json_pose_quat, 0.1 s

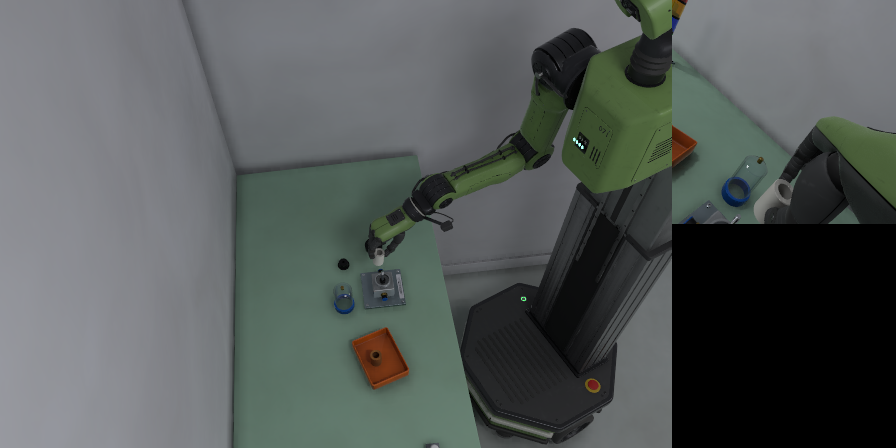R 486 -214 151, 34 -3 -94, 94 -7 34, 15, tips 15 24 124, 15 63 125, 7 45 62, -11 43 56. Camera 883 551 1478, -21 -55 -81, -89 45 -7
{"arm": {"position": [0.486, -0.214, 0.151], "rotation": [0.127, 0.723, 0.669, 0.117], "gripper": 0.015, "thumb": [0.015, 0.024, 0.124], "index": [0.015, 0.063, 0.125], "middle": [0.007, 0.045, 0.062], "ring": [-0.011, 0.043, 0.056]}}

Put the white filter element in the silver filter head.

{"arm": {"position": [0.486, -0.205, 0.147], "rotation": [0.111, 0.726, 0.671, 0.103], "gripper": 0.000, "thumb": [0.016, 0.036, 0.122], "index": [0.017, 0.053, 0.123], "ring": [-0.011, 0.043, 0.055]}}
